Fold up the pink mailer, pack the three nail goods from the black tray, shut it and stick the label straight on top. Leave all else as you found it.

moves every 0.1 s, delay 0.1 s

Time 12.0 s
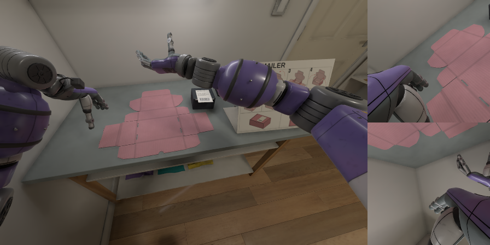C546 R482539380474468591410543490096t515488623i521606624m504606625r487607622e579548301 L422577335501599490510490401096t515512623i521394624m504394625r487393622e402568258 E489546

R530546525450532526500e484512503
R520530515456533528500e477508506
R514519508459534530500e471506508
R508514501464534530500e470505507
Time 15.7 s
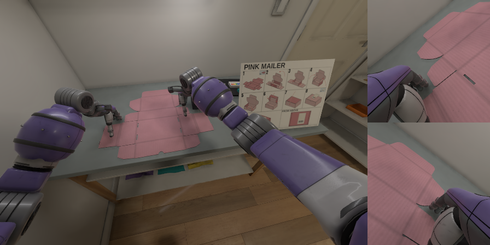C546 R501608380502599490482510598096t515488623i521606624m504606625r487607622e548567301 L421608348501599490510490401096t515512623i521394624m504394625r487393622e410577258 E489546

R498503489 L503503486
R499502491 L502502489
Lm500503501
L500502499
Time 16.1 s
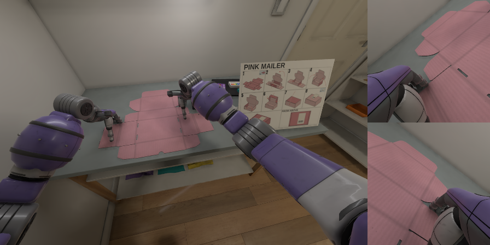C546 R500608377502600491482510598096t515488623i521606624m504608625r487607622e550569300 L422608344501600491510491401096t515512623i521394624m504392625r487393622e408579254 E489546

Rm500498501 Lm500504501
B499500500
Rm500497501 B491500499
Lm500505501 B476500498
B460501497
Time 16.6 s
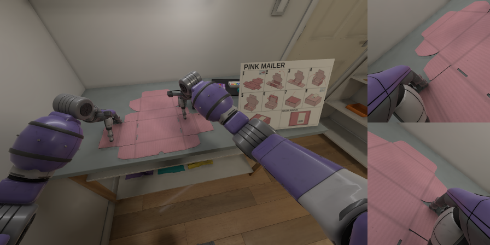C546 R500608377502600491481509598096t515488623i521607624m504610625r487607622e551569297 L422608344501600491510491401096t515512623i521393624m504391624r487393622e409579252 E489546

Ri500498501m500494501 Lm501507502 B450502496
Rm500494501 Li500501501 B446502496
Rm500495501 Lm501505501 B451501496
Rm500496501 B463501497
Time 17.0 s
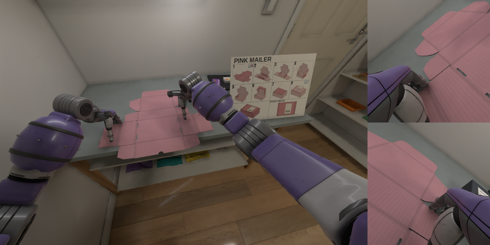C546 R500608377502600491482510598096t515488623i521605624m504606625r487607622e551569297 L422608344501600491510491401096t515512623i521395624m504394626r487393622e409579252 E489546

B480501498
Ri500501500
Rm500499500 Li500498499m500501500
Li500497499
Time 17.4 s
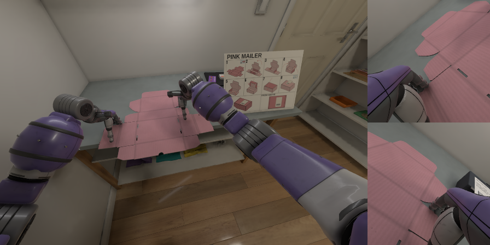C546 R500608377502600491482510598096t515488623i521605624m504602626r487607622e550569300 L422608344501600491510491401096t515512623i521396625m505398626r487393622e408579255 E489546

Rm500503500 Lm499496500
Rm500505500 Li500497499m499495500
Rm500506500 Lm499494500
Lm499493500
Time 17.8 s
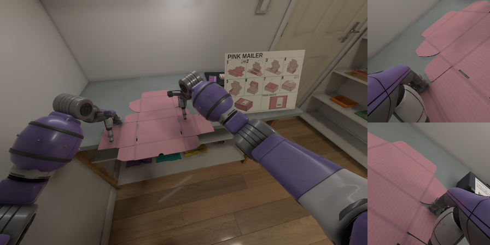C546 R500608377502600491482510598096t515488623i521604625m504604626r487607622e550569300 L422608344501600491510490401096t515512623i521394624m504397626r487393622e408579255 E489546

Rm500506499 Lm499493500
Rm500505499 Lm499493499
Rm500505499 Lm499494499
R500499501500500500500 L501498501500500500500m500494499
R501493501 L507486503501501500500
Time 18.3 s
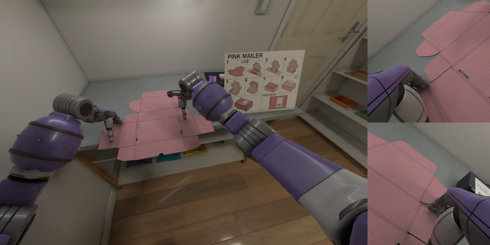C546 R500608377502600491482510598096t515488623i521604625m504609625r487607622e550569299 L422608344501600491510491401096t515512623i521394624m503391625r487393622e408579254 E489546

R504486500m501500500 L517475504501502500500m501500500
R513484494m500498500 L534481501502503500500m500503500
R522488486m500497500 L548495496504504500500m500504500
R530491480 L555502494505505500500
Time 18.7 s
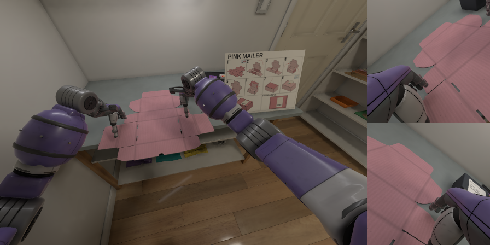C546 R505602374502600491482509598096t515488623i521604625m504608625r487607622e556570299 L435601344501600494506494400096t515512623i521394624m504392625r487393622e412580257 E489546

R533493479499500501500 L556503494504506500500
R529494482498501503500 L556504494504506500500
R522496488497502506500 L554504494504505500500
R513498496495502509500 L550505495504505500500
